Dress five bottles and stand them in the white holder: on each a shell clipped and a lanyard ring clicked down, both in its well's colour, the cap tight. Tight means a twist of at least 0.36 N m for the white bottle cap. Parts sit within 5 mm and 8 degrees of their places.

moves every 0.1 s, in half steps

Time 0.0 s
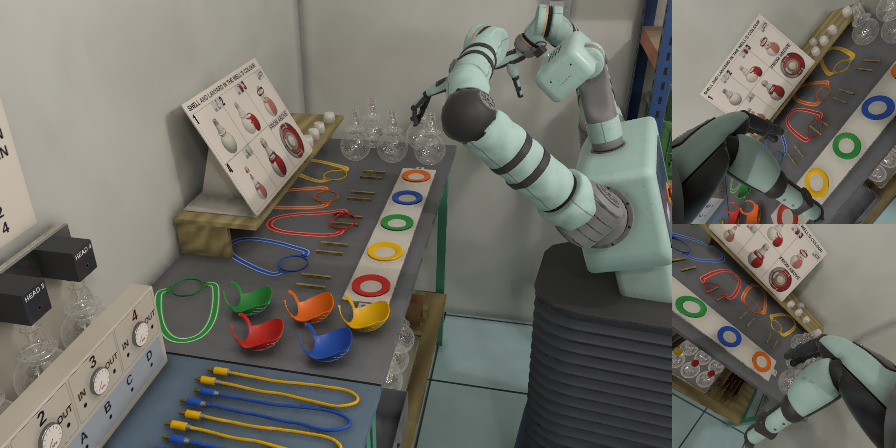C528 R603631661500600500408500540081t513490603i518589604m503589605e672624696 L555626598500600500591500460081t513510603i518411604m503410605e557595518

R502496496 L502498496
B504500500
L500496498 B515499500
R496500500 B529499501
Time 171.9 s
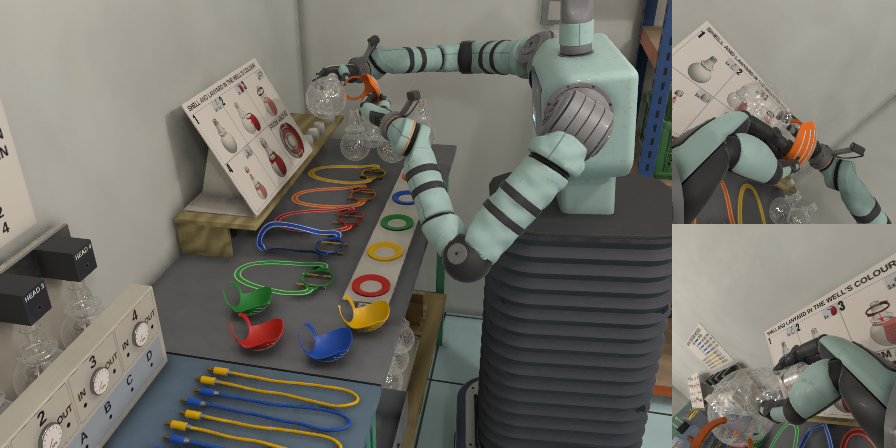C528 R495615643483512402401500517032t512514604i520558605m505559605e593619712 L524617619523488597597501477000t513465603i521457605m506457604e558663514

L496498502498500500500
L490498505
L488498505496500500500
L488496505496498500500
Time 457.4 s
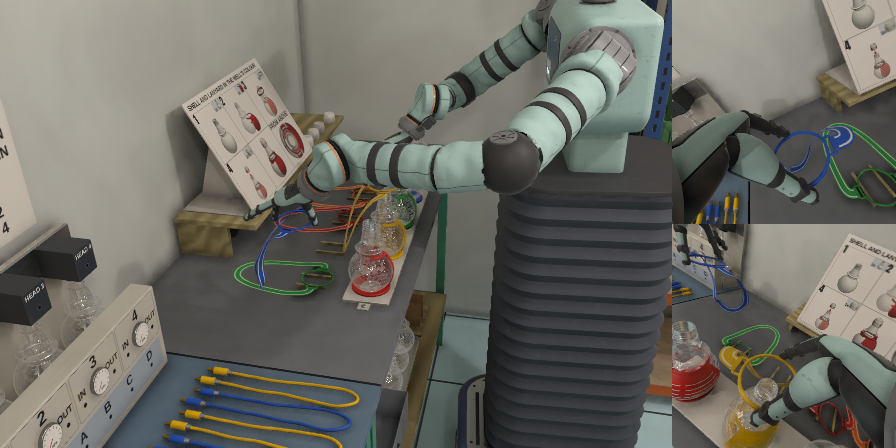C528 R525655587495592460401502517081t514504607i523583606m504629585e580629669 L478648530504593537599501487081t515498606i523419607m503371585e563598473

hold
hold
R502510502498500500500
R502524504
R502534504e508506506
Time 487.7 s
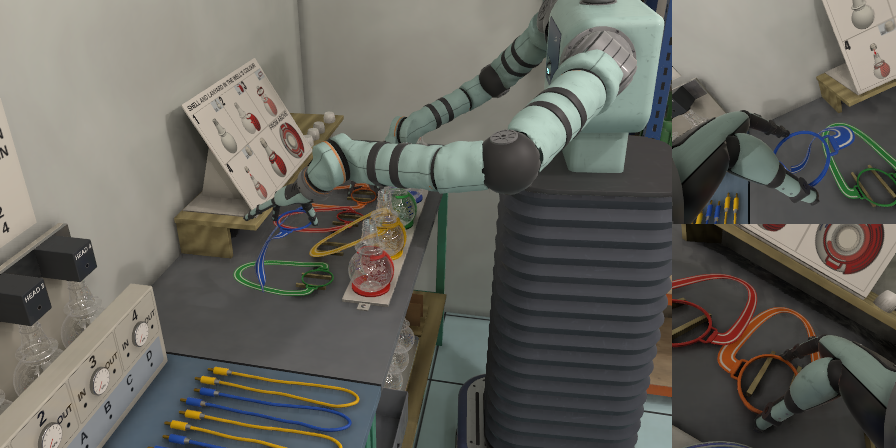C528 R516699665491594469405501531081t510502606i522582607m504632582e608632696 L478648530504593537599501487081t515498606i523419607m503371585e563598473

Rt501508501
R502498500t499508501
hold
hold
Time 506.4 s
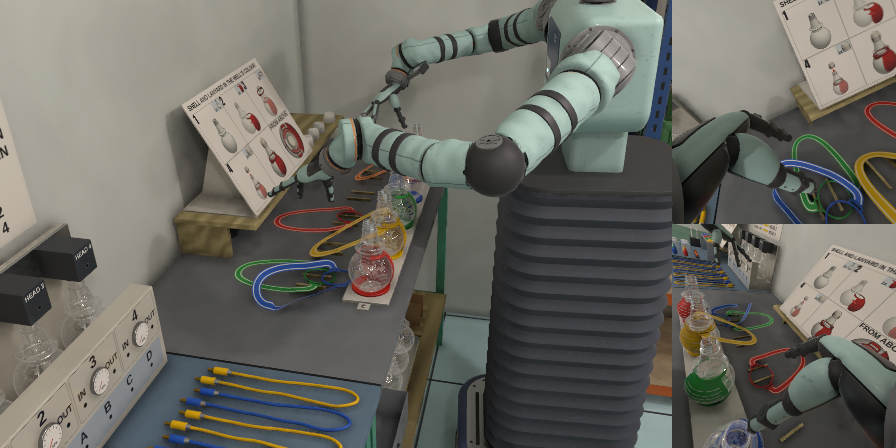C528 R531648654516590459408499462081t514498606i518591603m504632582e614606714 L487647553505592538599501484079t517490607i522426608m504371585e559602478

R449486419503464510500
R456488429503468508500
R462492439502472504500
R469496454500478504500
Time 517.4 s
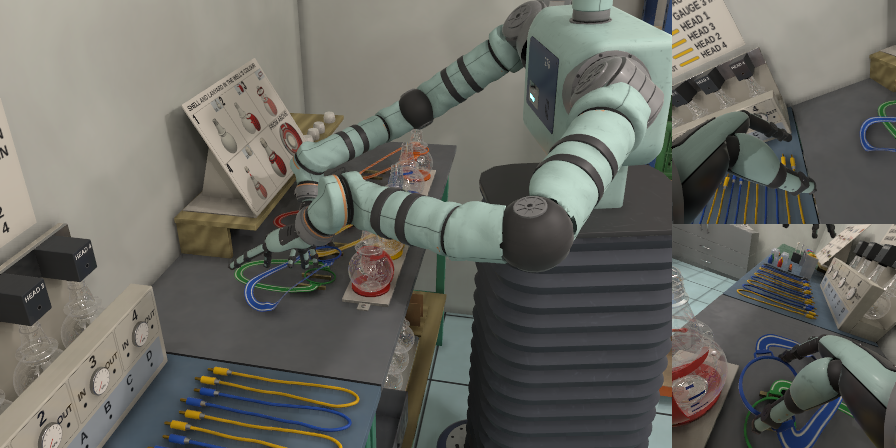C528 R489682558535591480446502416081t510501606i523581607m504632582e547625621 L477648488498592538600501501079t517490607i522426608m504371585e560602426

R504458504
R504448506
R506442504
R506434504e490470527
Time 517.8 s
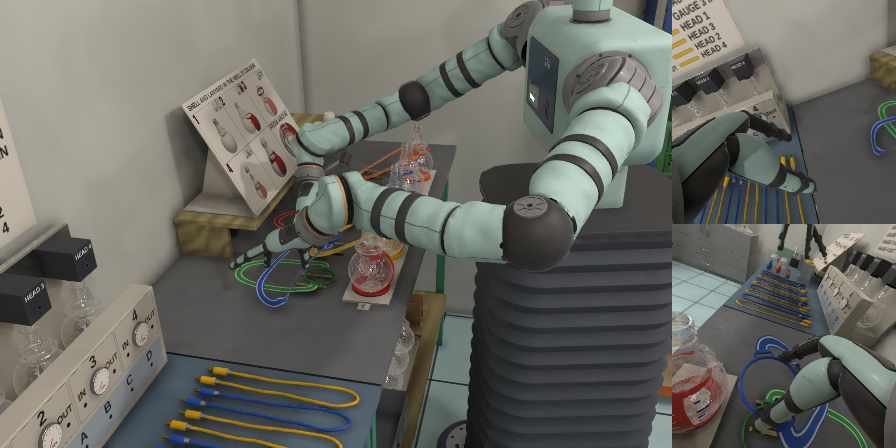C528 R489670558535592480446502416081t510501606i523581607m504632582e546622626 L477647488498592538600501501079t517490607i522426608m504371585e560602426

R506426506
R508420506
R508416506
R509418517498500498500
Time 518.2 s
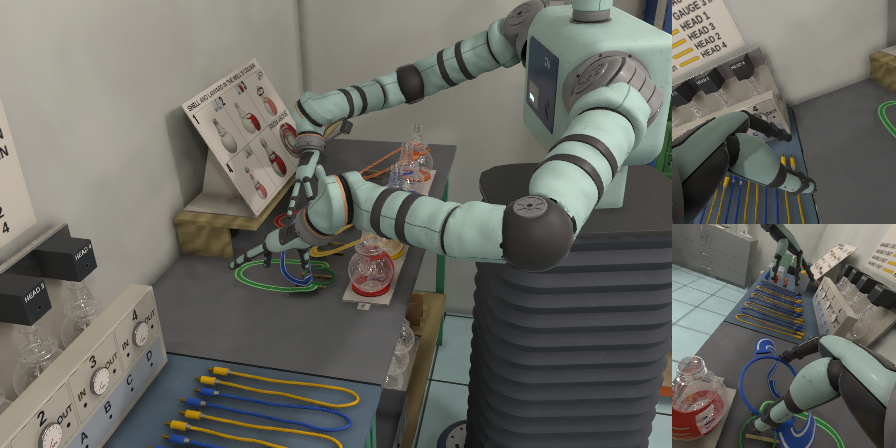C528 R490655559534592480446502416081t510501606i523581607m504632582e544614633 L477647488498592538600501501079t517490607i522426608m504371585e560602426

R512428529498502498500
R517456553500506500500
R521482573500508500500
R525500584498510500500
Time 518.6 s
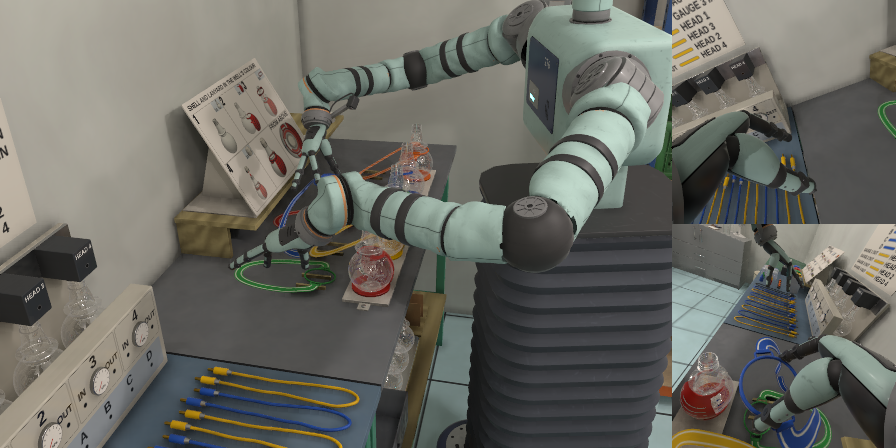C528 R494645572533592478441502419081t510501606i523581607m504632582e548609645 L477647488498592538600501501079t517490607i522426608m504371585e560602426

R527508586498512502500
R529510582500512502500
R527510580500514500500
R527508582500514500500
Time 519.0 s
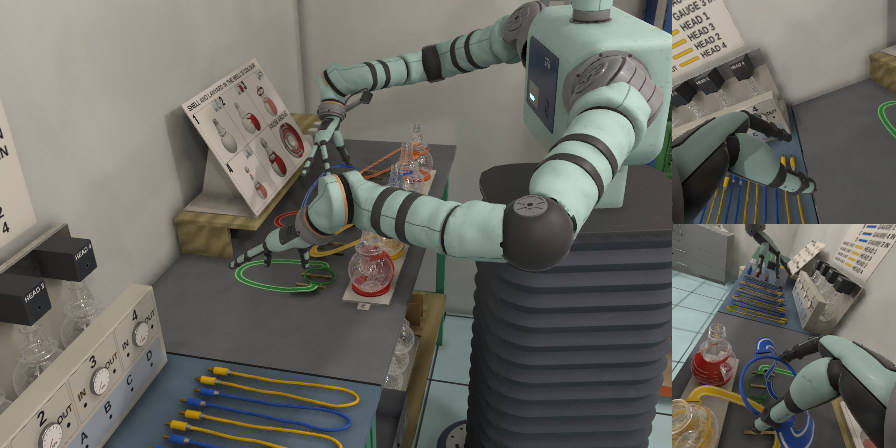C528 R499647589529592474434500425081t510501606i523581607m504632582e561609658 L477647488498592538600501501079t517490607i522426608m504371585e560602426

R529508582500514502500
R529506580500516502500
R531506580500516502500 L502498506
R531504582500516500500 L500506532498506498500
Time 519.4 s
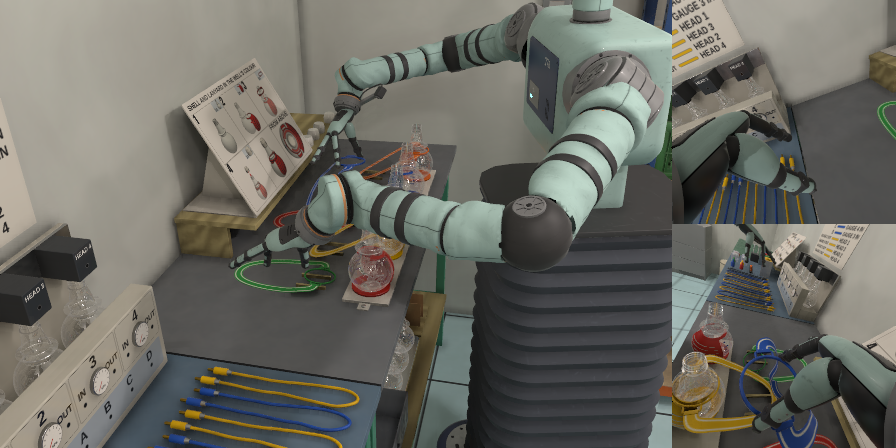C528 R506649609524593470424499435081t510501606i523581607m504632582e576606669 L477648490499592538600501500079t517490607i522426608m504371585e560602426

R529500582500516500500 L496514562498514496500
R529498580502516500500 L495520584500518494500
R529498580502518500500 L496526598500520494500
R529496580500520500500 L499530606500522496500
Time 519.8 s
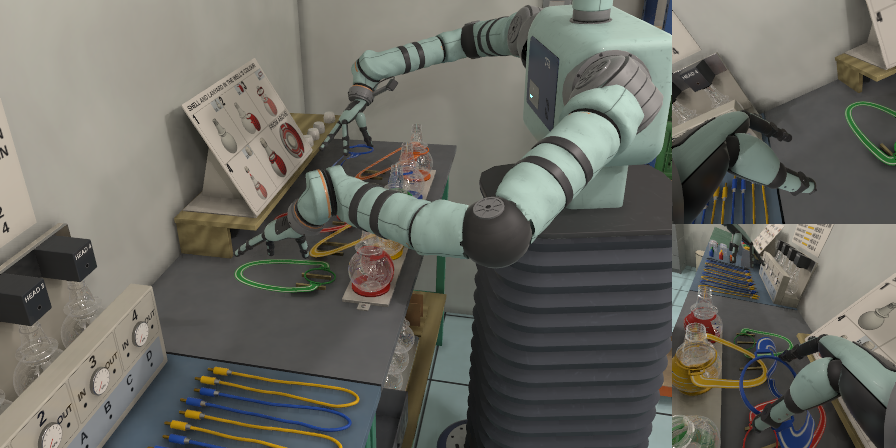C528 R511649627519593468416498446081t510501606i523581607m504632582e589599675 L476654509509592537599496485079t517490607i522426608m504371585e551607437

R531494580500520500500 L505530613502524496500
R531492580502520500500 L511532615502526496500
R533492578502520498500 L515530615504526498500
R535494574502520494500 L519530613504526498500
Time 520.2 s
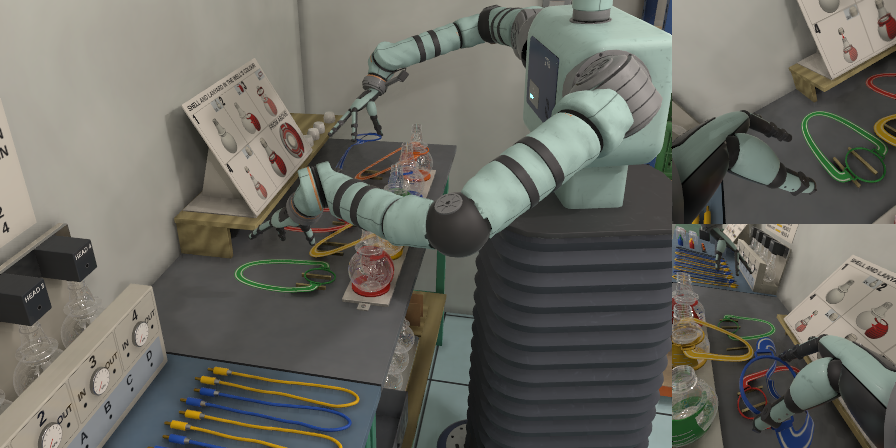C528 R518648645514593466408499460081t510501606i523581607m504632582e601591679 L478661535519591536594494466079t517490607i522426608m504371585e542613454

R540496567502520492500 L523534610504526500500
R545502549504518492500 L526536600504524502500
R550508529504514494500 L527538586504522504500
R551510515502508496500 L522548564501518508500
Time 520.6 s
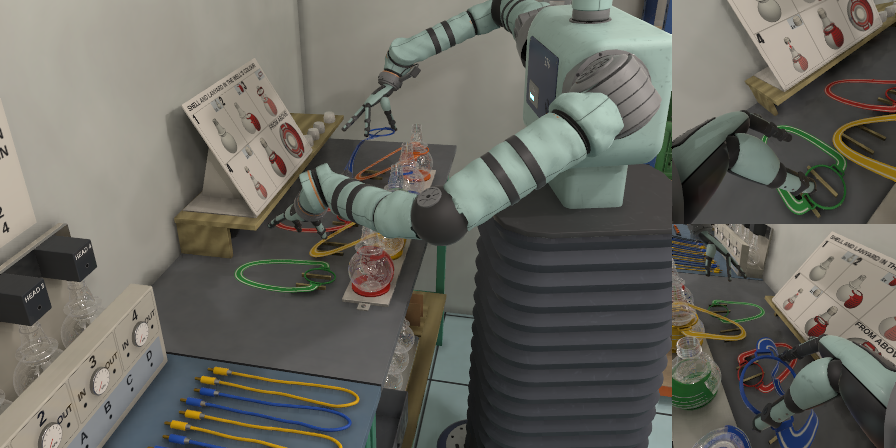C528 R528650656514593466404505472081t510502606i523581607m504632582e610582680 L483670557525591534586496449079t517490607i522426608m504371585e539618471

R550512507 L517558541501514510500
R546512503 L509560519
R542512503 L504558502
R540512504 L502550496
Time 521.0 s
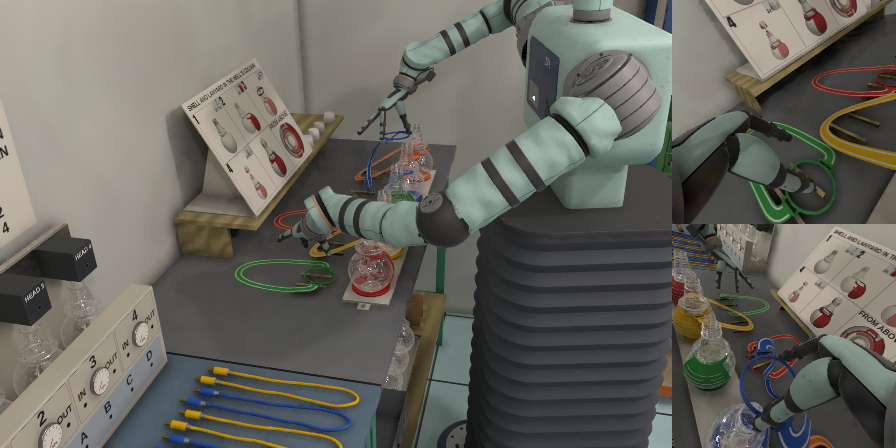C528 R537653657515593466404505472081t510502606i523581607m504632582e618580679 L485684561523591533583499445079t517490607i522426608m504371585e542624480

R538510502e522498497 L500538496
R532508502e520498497 L502520498
R526504502
R516502499
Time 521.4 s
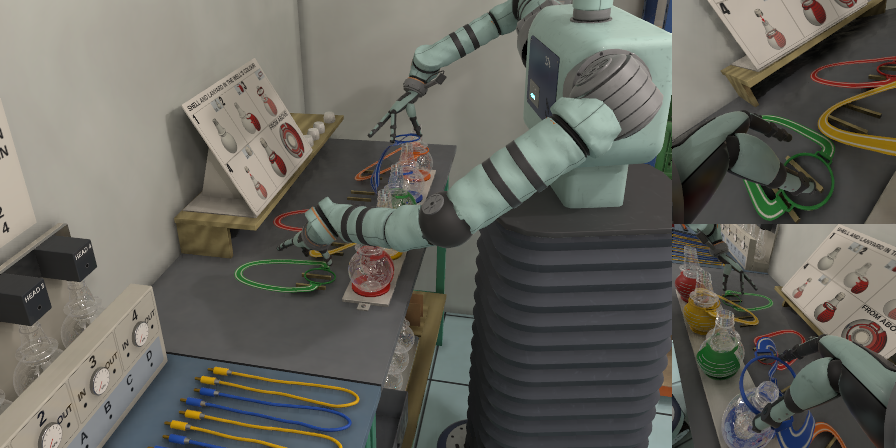C528 R544656658515593466404505472081t510502606i523581607m504632582e623581678 L485688561523591533583499445079t517490607i522426608m504371585e543626483

hold
R502496498
hold
hold
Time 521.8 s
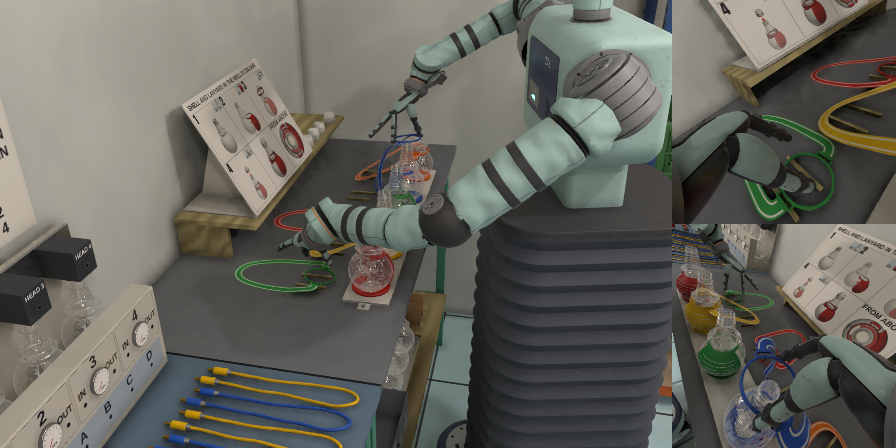C528 R544656658515593466404505472081t510502606i523581607m504632582e623581678 L485688561523591533584499445079t517490607i522426608m504371585e543626483

hold
L502496496
R504496494 L501496492
hold
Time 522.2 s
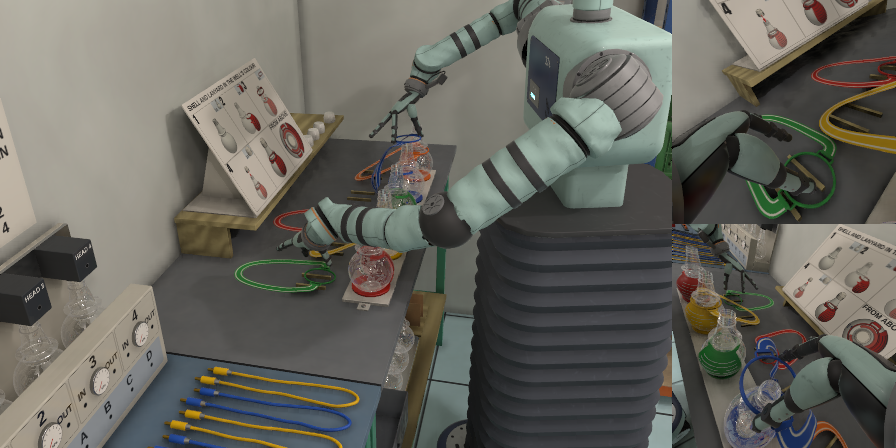C528 R544656658515593466404505472081t510502606i523581607m504632582e624581678 L485688560523591533583499445079t517490607i522426608m504371585e543626483

hold
hold
hold
hold
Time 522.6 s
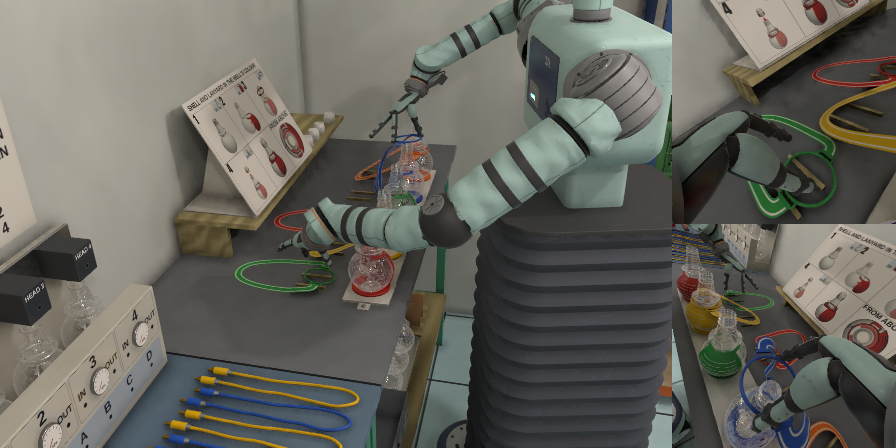C528 R544656658515593466404505472081t510502606i523581607m504632582e624581678 L485688560523591533584499445079t517490607i522426608m504371585e543626483

hold
hold
hold
hold
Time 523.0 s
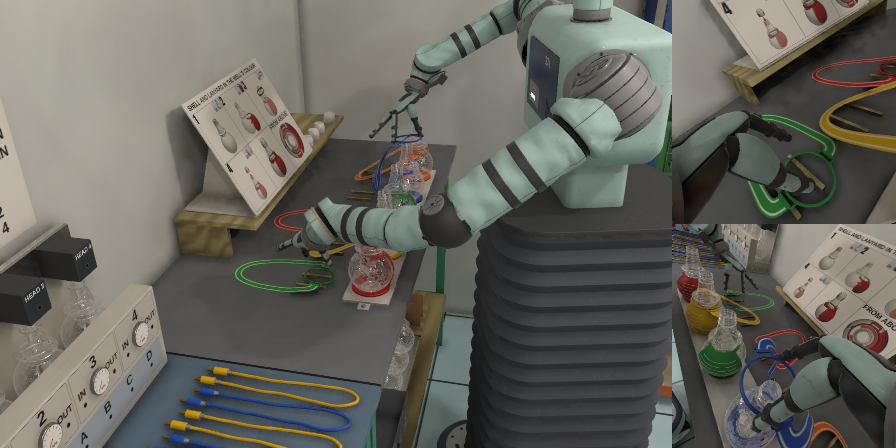C528 R544656658515593466404505472081t510502606i523581607m504632582e624581678 L485688560523591533584499445079t517490607i522426608m504371585e543626483

hold
hold
hold
hold
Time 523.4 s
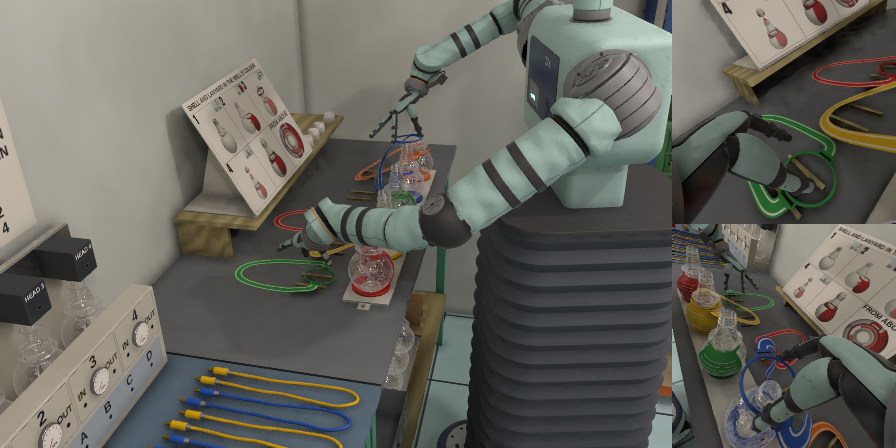C528 R544656658515593466404505472081t510502606i523581607m504632582e624581678 L485688560523591533584499445079t517490607i522426608m504371585e543626483

hold
hold
hold
R500506502500500502500
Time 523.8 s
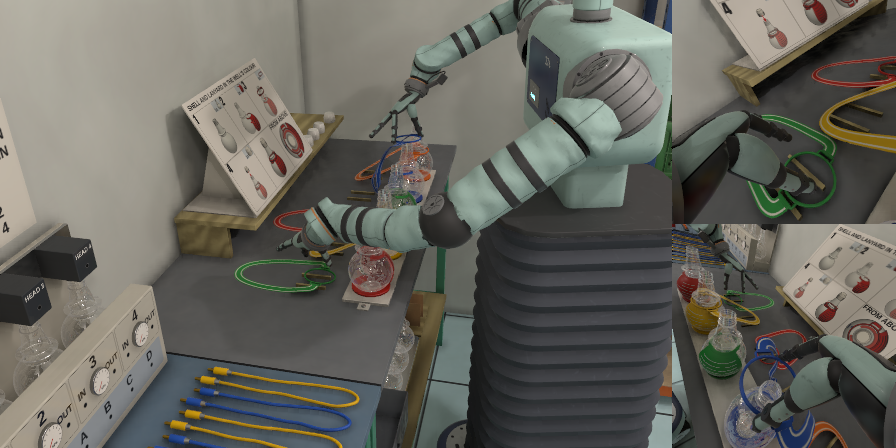C528 R544656658515593466404505472081t510502606i523581607m504632582e624581678 L485688560523591533584499445079t517490607i522426608m504371585e543626483

R500516506500500504500
R500522504
R502528498500500502500
R502532496
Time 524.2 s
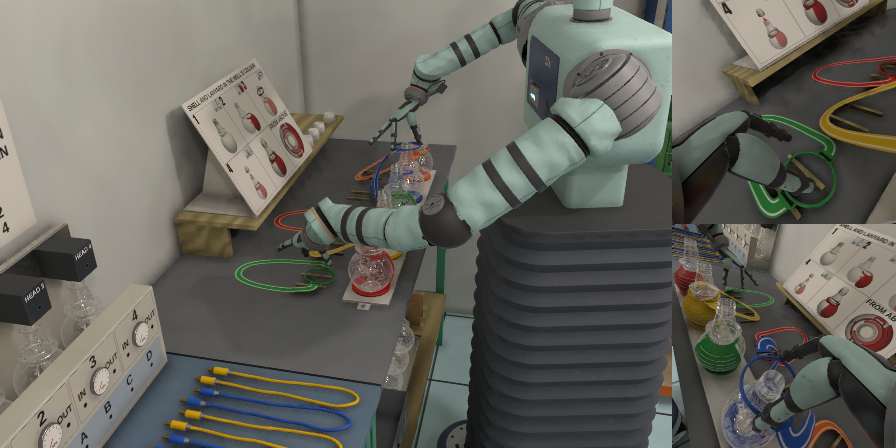C528 R544662659513593465404503472081t510502606i523581607m504632582e623586678 L485688560523591533584499445079t517490607i522426608m504371585e543626483

R502534498
R502530498
R502526498
R502522498
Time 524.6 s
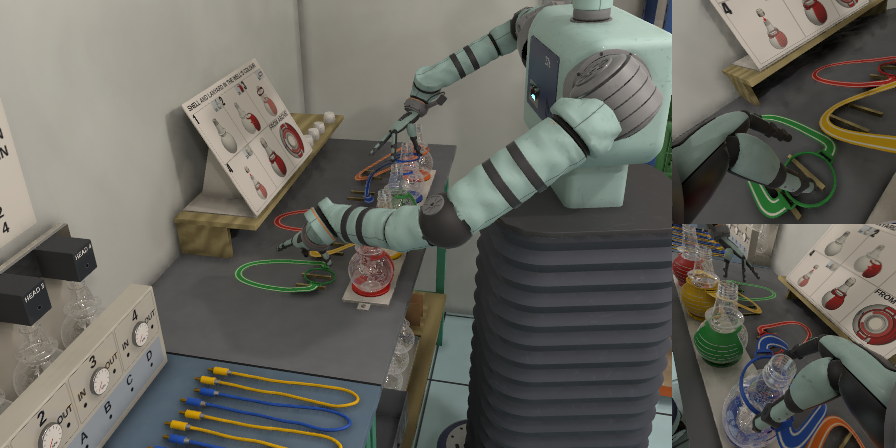C528 R543670658513593465404503472081t510502606i523581607m504632582e623593678 L485688560523591533584499445079t517490607i522426608m504371585e543626483

R502516498
R502512498
R502510498
R502508498
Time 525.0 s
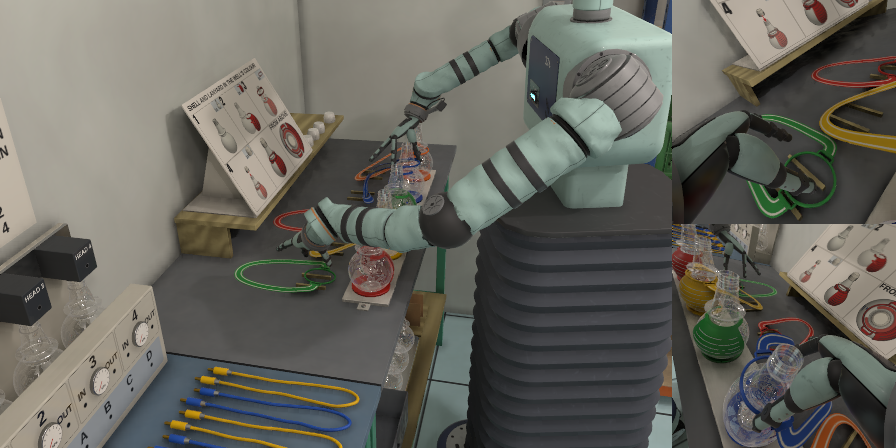C528 R543673659513593466404503472081t510502606i523581607m504632582e623596677 L485688560523591533584499445079t517490607i522426608m504371585e543626483

R502506498
R502504498
R502504498
R502502498
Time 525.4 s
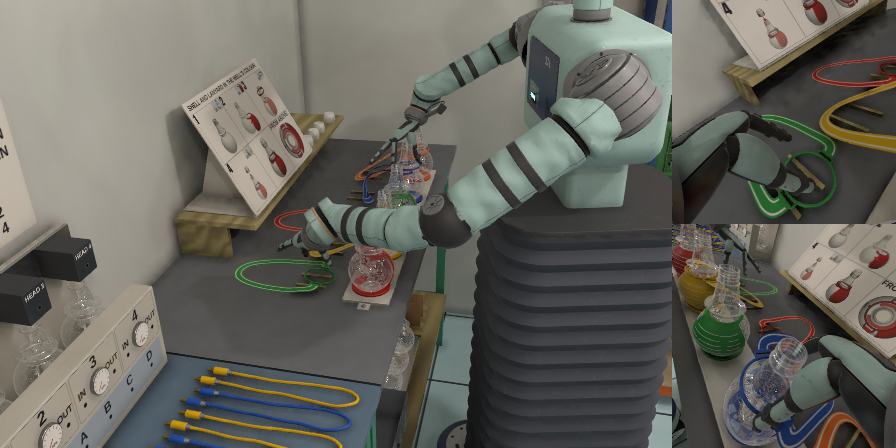C528 R543675659513593466404503472081t510502606i523581607m504632582e622598677 L485688560523591533584499445079t517490607i522426608m504371585e543626483

R502502498
R502504498
R502502498
R502500498
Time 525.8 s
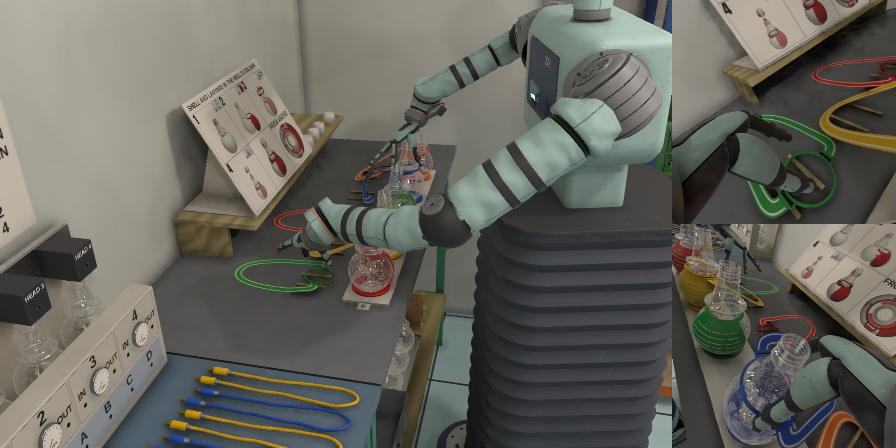C528 R544676659513593466404503472081t510502606i523581607m504632582e622599676 L485688560523591533584499445079t517490607i522426608m504371585e543626483

hold
hold
hold
R502500498
R502502498
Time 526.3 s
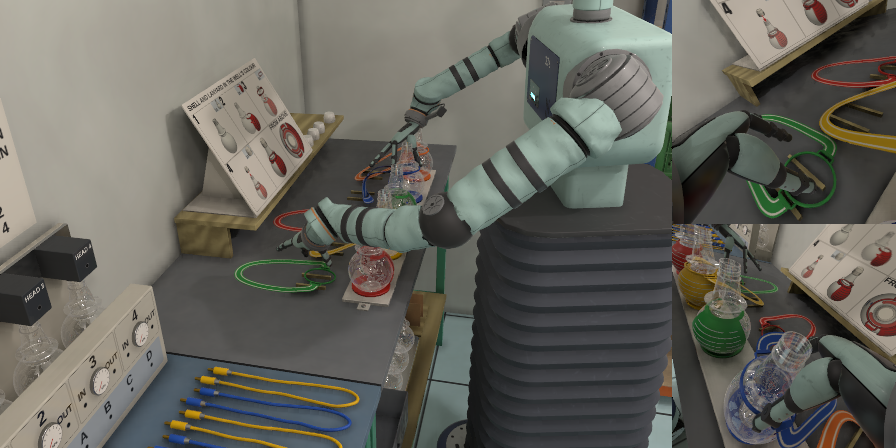C528 R544677659513593466404503472081t510502606i523581607m504632582e622600676 L485688560523591533584499445079t517490607i522426608m504371585e543626483

R500504498
R500504498
R502504498
R502506498
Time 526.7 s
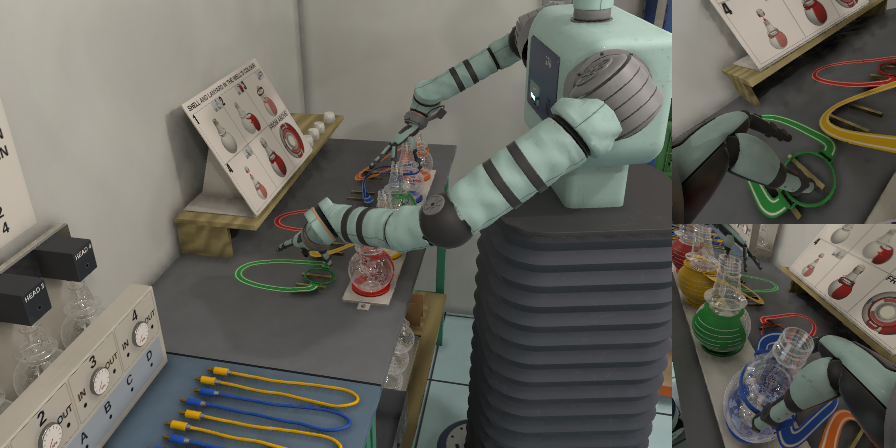C528 R543678659513593466404503472081t511501606i523581607m504632582e622601676 L485688560523591533584499445079t517490607i522426608m504371585e543626483

R502508498
R502508498
R502506498
hold
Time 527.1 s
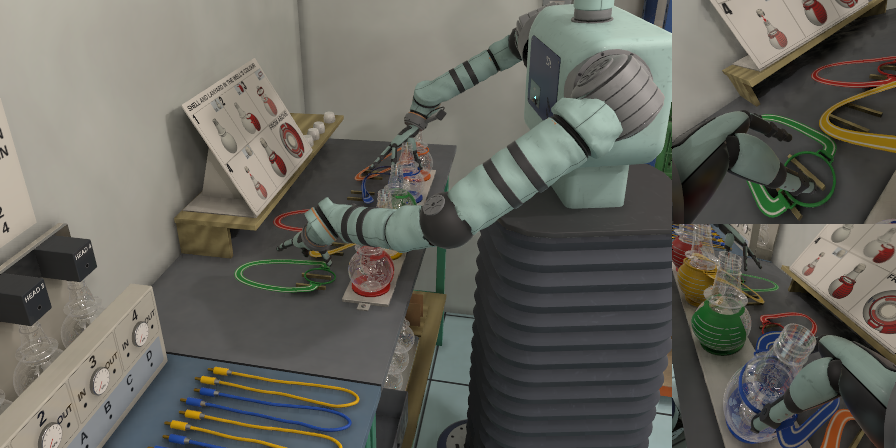C528 R543679659513593466404503472081t512500606i523581607m504632582e622602676 L485688560523591533584499445079t517490607i522426608m504371585e543626483

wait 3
R502500498
R502494498e498490504
R502490498
R502486496
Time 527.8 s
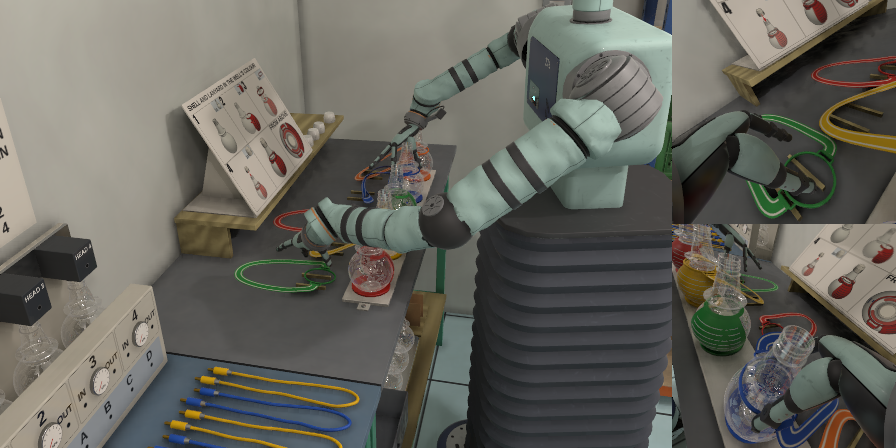C528 R543678659513593466404503472081t511501606i523581607m504632582e621600676 L485688560523591533584499445079t517490607i522426608m504371585e543626482

R502488496
hold
hold
hold
hold
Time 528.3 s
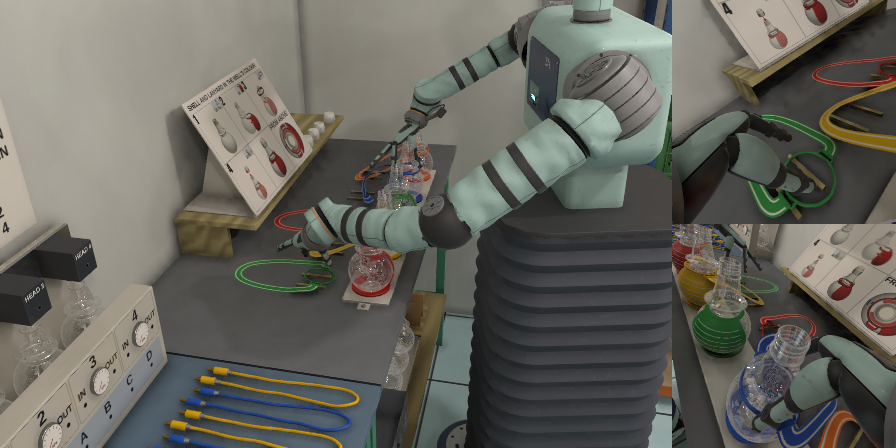C528 R543677658513593466404503472081t511501606i523581607m504632582e622599677 L485688560523591533584499445079t517490607i522426608m504371585e543626482

hold
R502500498
R502504498
R502506498
R502504498
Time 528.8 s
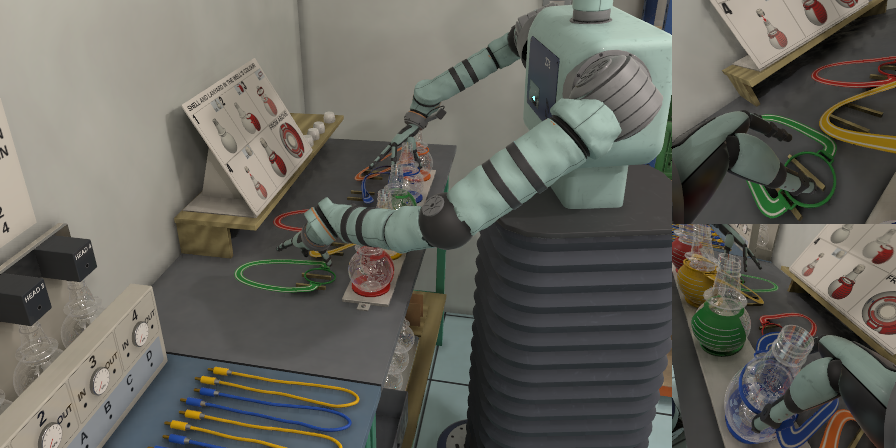C528 R543679659513593466404503472081t511501606i523581607m504632582e622600676 L485688560523591533584499445079t517490607i522426608m504371585e543626482

R502502498
hold
hold
hold
Rt503492498i500502500
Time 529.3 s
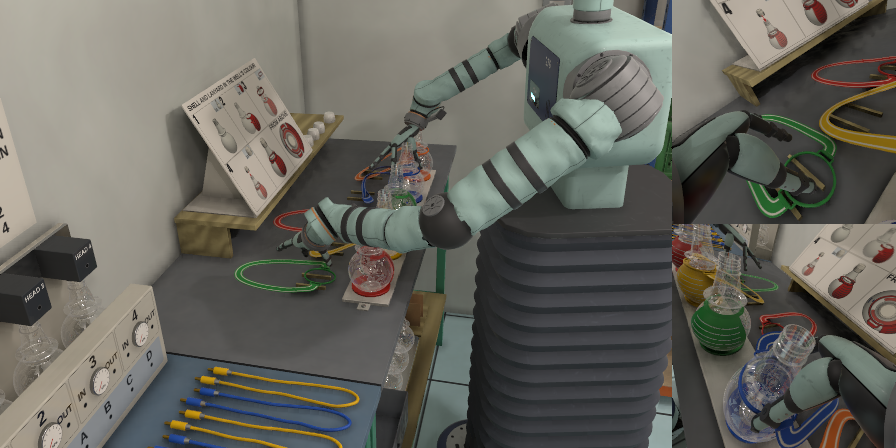C528 R543679659513593466404503472081t512501606i523581607m504632582e621601676 L485688560523591533584499445079t517490607i522426608m504371585e543626482

Ri500503499
Ri500504499
Rt502495499i499505499
Rt501498500
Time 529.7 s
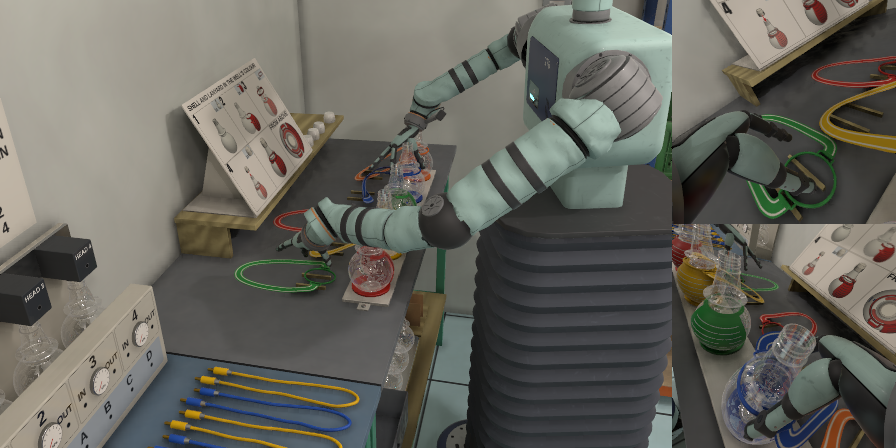C528 R543679659513593466404503472081t515492604i522584606m504632582e622601676 L485688560523591533584499445079t517490607i522426608m504371585e543626482

Rt499499500i498506498
Ri497506498
hold
Ri498504499
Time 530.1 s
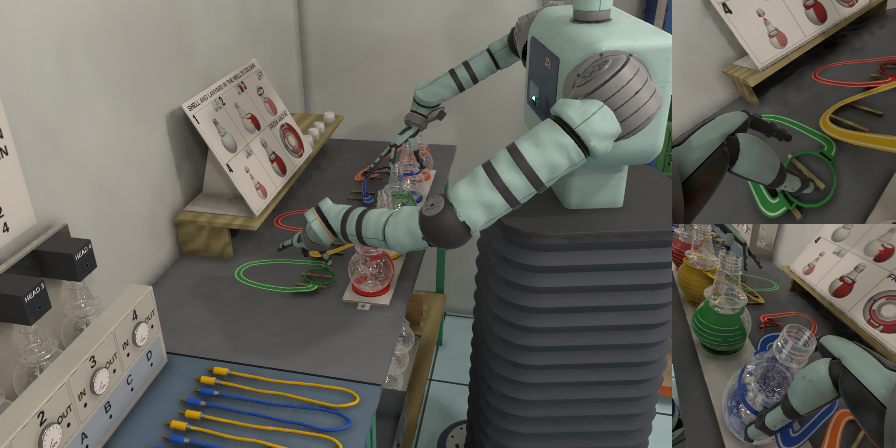C528 R543679659513593466404503472081t514492604i520589604m504632582e622601676 L485688560523591533584499445079t517490607i522426608m504371585e543626482

hold
Ri499502499
hold
Lt497512499i498497500
Li498495499
Lt497511498i498496499
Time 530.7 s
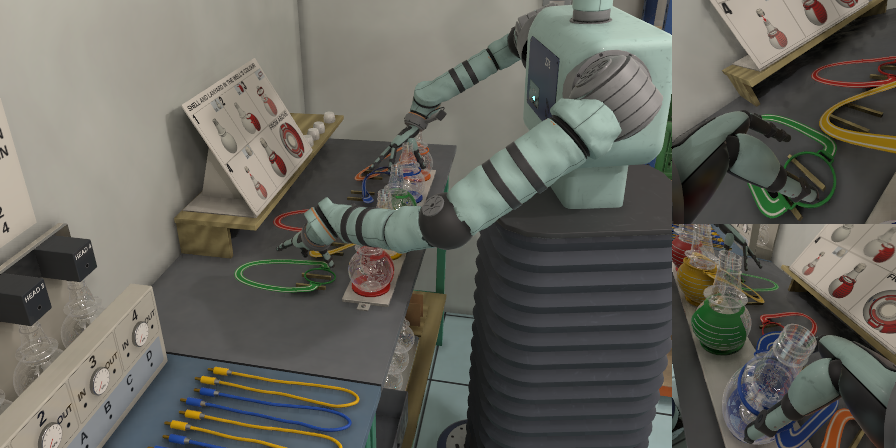C528 R543679659513593466404503472081t514492604i518589604m504632582e622601676 L485688560523591533584499445081t515499606i520425608m504371585e543626482

Lt498510498i497496499
Lt499509498
Lt499508498
hold
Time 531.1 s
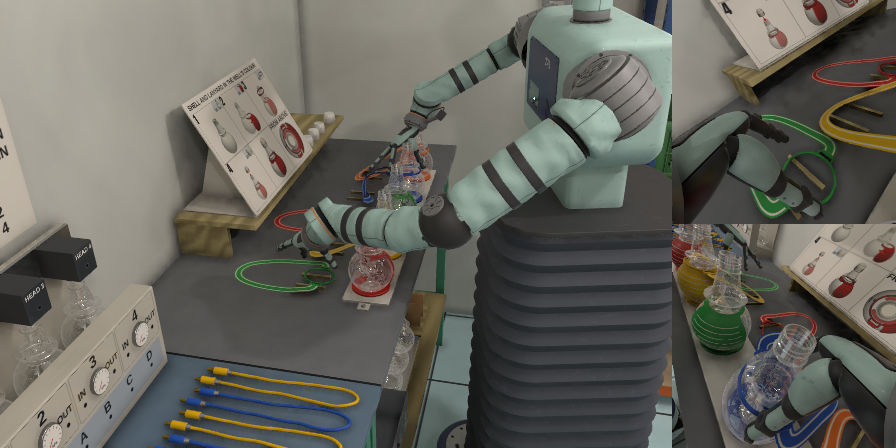C528 R543679659513593466404503472081t514492604i518590604m504632582e622601676 L485688560523591533584499445081t513509604i517424608m504371585e543626482

hold
hold
hold
R502472498
R502444498 L504498498502502498500
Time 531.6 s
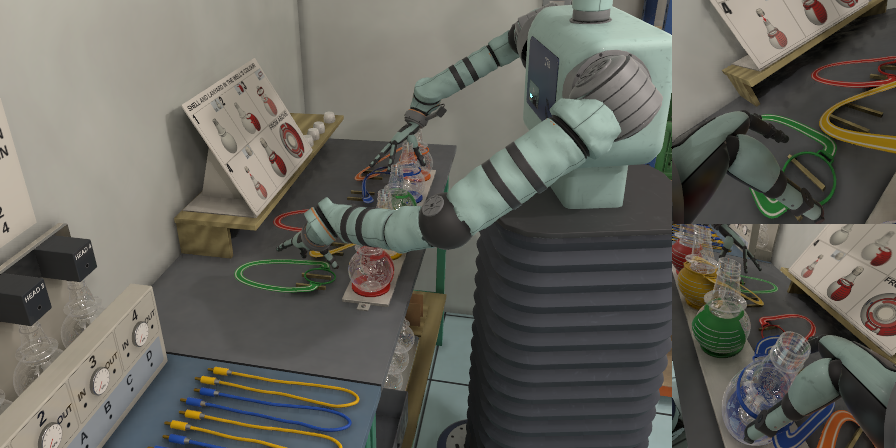C528 R543675659513593466404503472081t514492604i518590604m504632582e622599677 L485688560523591534583499445081t513510603i517424608m504371585e543626482

R502424498
R500412496 L502498496500502498500
R491404485494500500500 Li500497499
R476408470490500499500e484442505 L502496498500502498500
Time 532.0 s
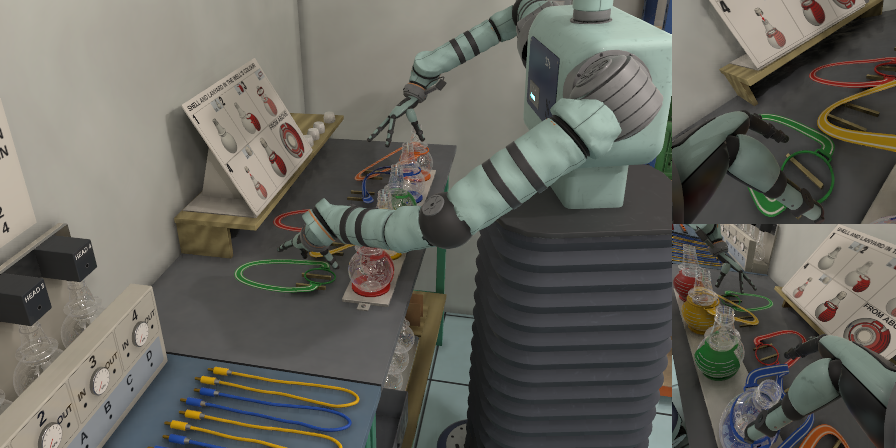C528 R542656657513592464404502472081t514492604i518590604m504632582e623585678 L485689560525591534582498444081t513510603i517424608m504371585e543626483

R445452448490502501500
R418500431490504503500 L502498498502500498500
R402528432494506508500 L502500500502502498500i500497500
R398540439498508508500
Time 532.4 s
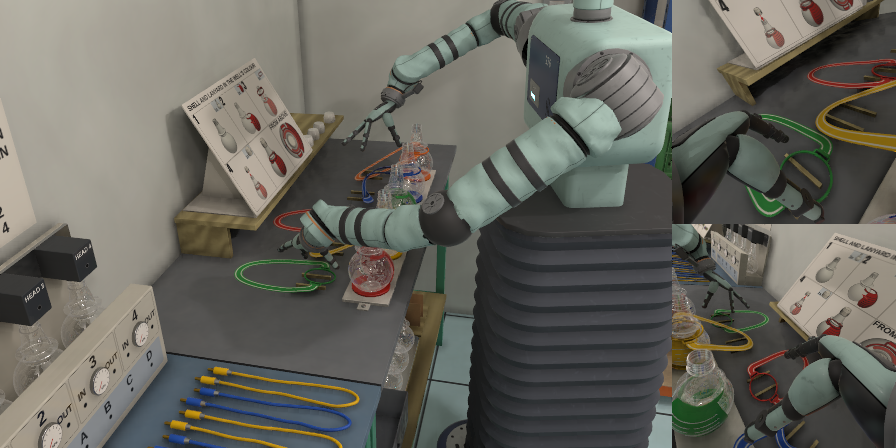C528 R523658643509590458403499475081t514492604i518590604m504632582e609587679 L485689560527590534582497442081t513510603i517423608m504371585e543626484

R401546446502508506500 L502496498500502498500i500496499
R413550454506508502500 Li500494499
R438560464508508497500 L504496496502502498500i500494499
R464570474509508491500 Li500494498
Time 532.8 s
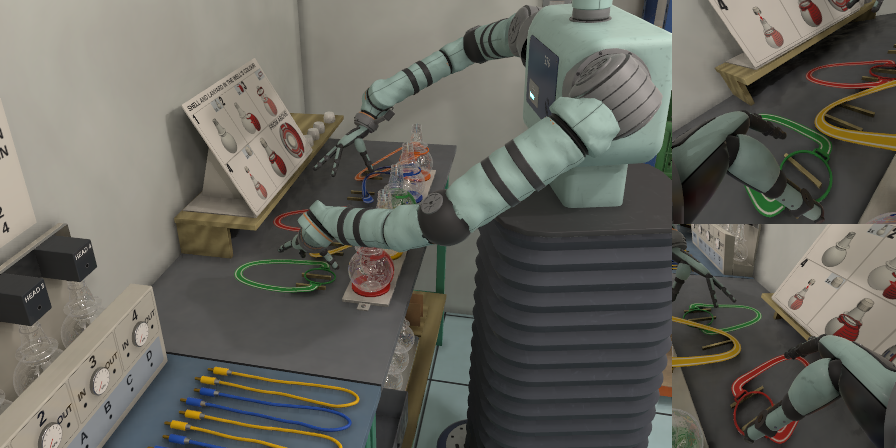C528 R506671635509592461402501481081t514492604i518590604m504632582e592602675 L485689560529589534581496441081t513510603i517417606m504371585e543626484

R485570487 L504498498500500498500i500495499
R496564496 L504498500500500498500i500495499
R502554498 L504496500502502498500i500499500
R502542498 Li500499500
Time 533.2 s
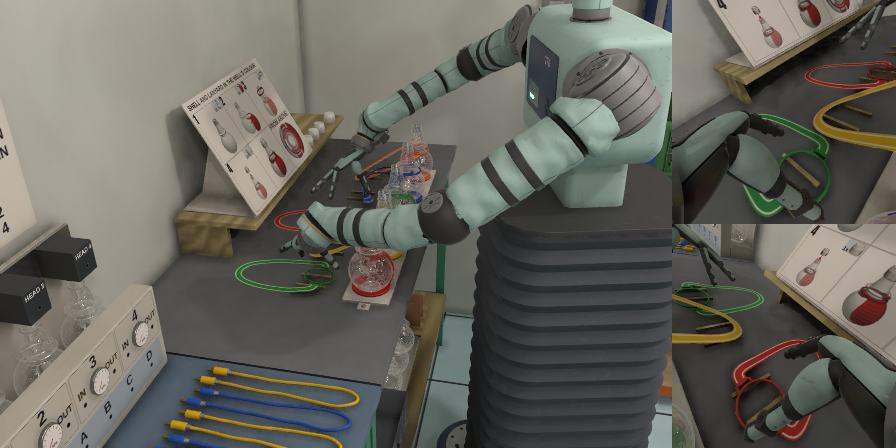C528 R505685634510592462402503482081t514492604i518590604m504632582e588612670 L486689560530589535580496441081t513510603i517413605m504371585e543626485

R502522498 Li500499500
hold
R502498496
hold
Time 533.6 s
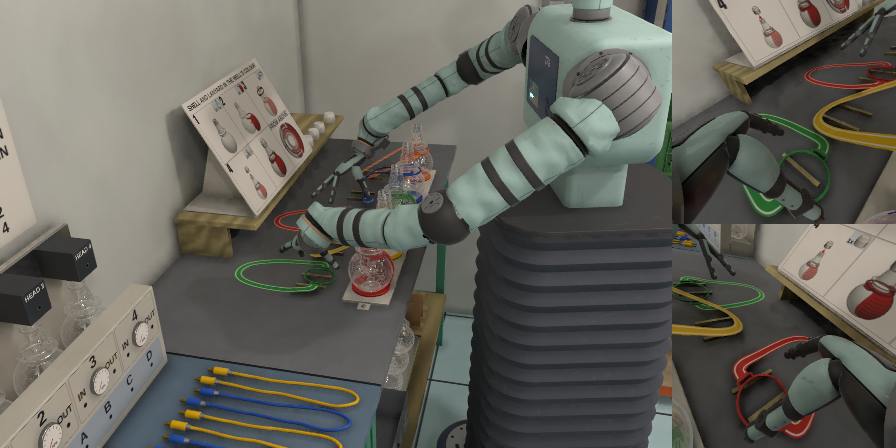C528 R505687634510592462402503482081t514492604i518590604m504632582e588615669 L486689560531589535580496441081t513510603i518411604m504371585e543626485

Li500499500
Re481476509
R500496496e465450514
R500494498e461446510
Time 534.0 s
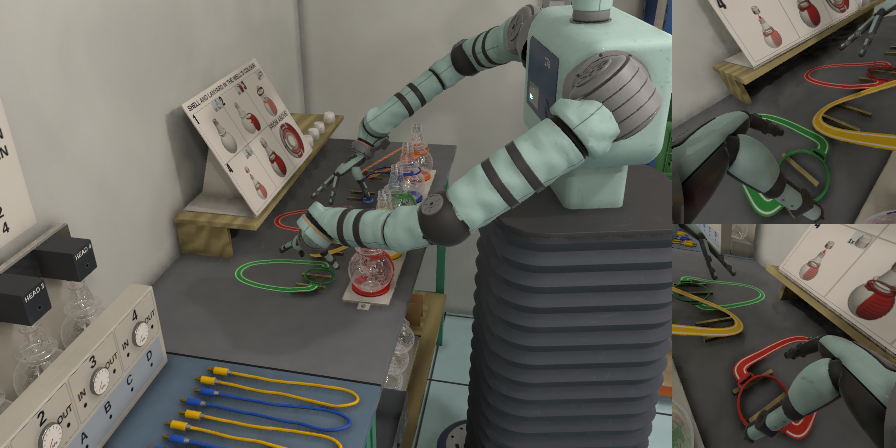C528 R505687633510592462402503482081t514492604i518590604m504632582e584609671 L486689560530589535580496441081t513510603i518412604m504371585e543627485

Re462452504
Re464460500
Re468466498
R502496500e472470496
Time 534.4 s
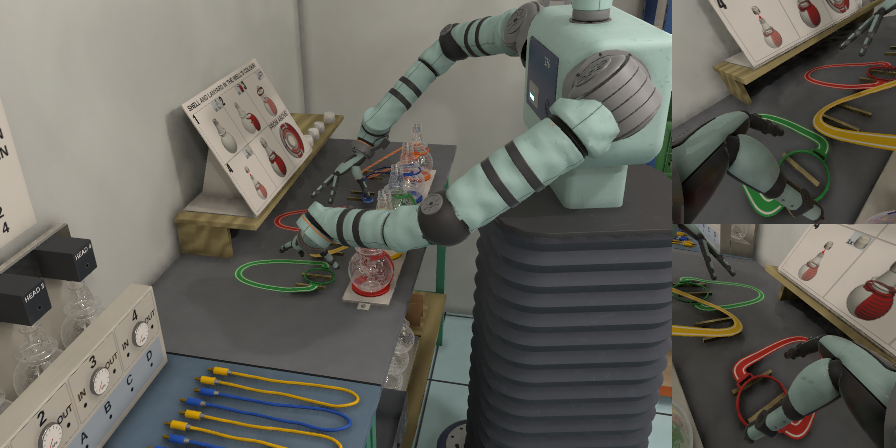C528 R505687634510592462402503482081t514492604i518590604m504632582e577599671 L486689560531589535580496441081t513510603i518412604m504371585e543626485

Re474476494
Re478480495
Re480482495
hold
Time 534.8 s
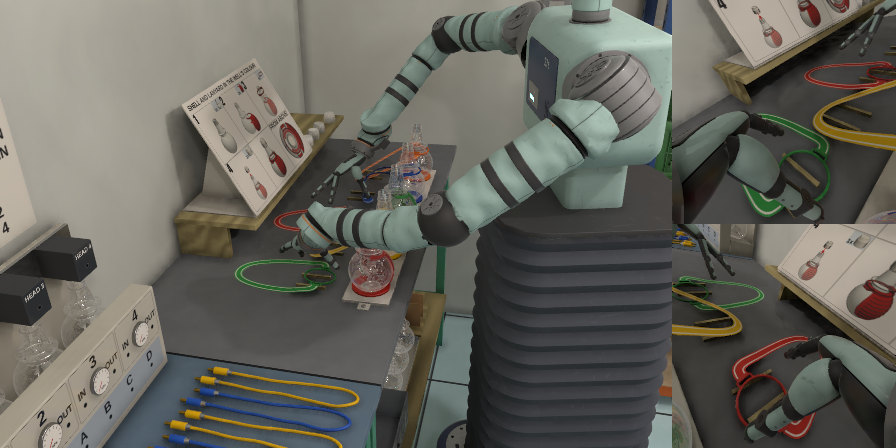C528 R505687634510592462402503482081t514492604i518590604m504632582e572594670 L486689560531589535580495441081t513510603i518412604m504371585e543627485

hold
hold
R502514498500504498500 L504512498
R502532498500506498500 L504528498500500498500
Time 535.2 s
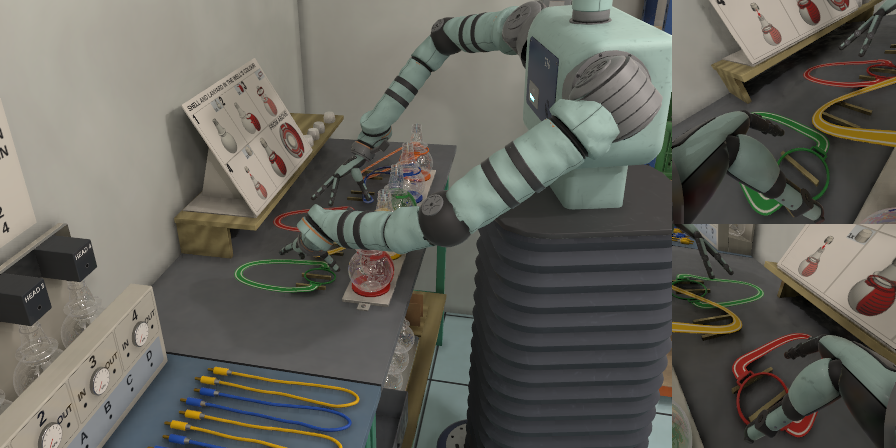C528 R505690634510592462401504484081t514492604i518590604m504632582e572595670 L486691560531589535580495441081t513510603i518412604m504371585e543627486

R502536498500508500500 L502530498498498498500
R502530498500508500500 L502526498
R504526496500506500500 L502522498
R504522496e506530492 L502520498
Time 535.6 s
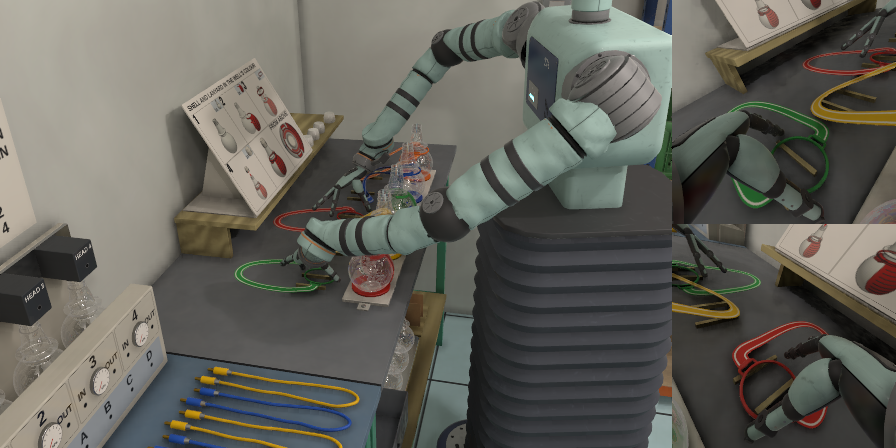C528 R505697633509592461401504488081t514492604i518591604m504632582e572602668 L486698560531588534581494441081t513510603i518412604m504371585e545628491

R502516496502502500500e506526492 L502514498
R502510500e504518494 L504506498
R502504498e500510496 L504502498
Re500504498
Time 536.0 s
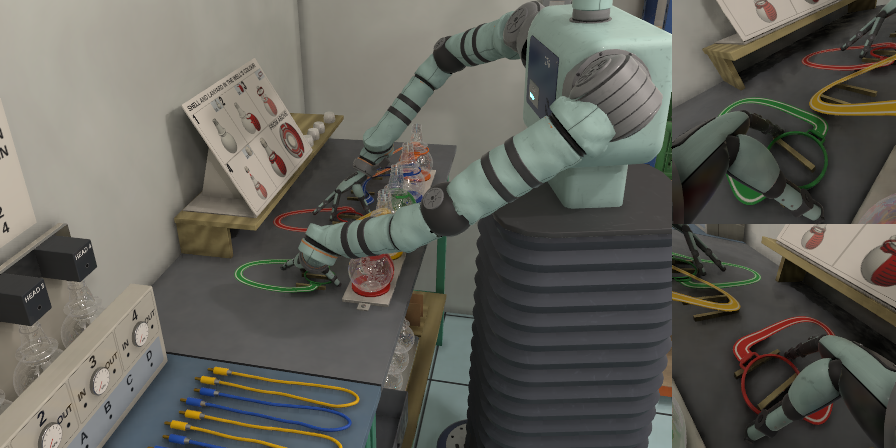C528 R505700634509592462401505489081t514492604i518591604m504632582e573606667 L486700560531589534581494441081t513510603i518412604m504371585e546628495

hold
Li501498499
Li501497499
hold
Li500497499
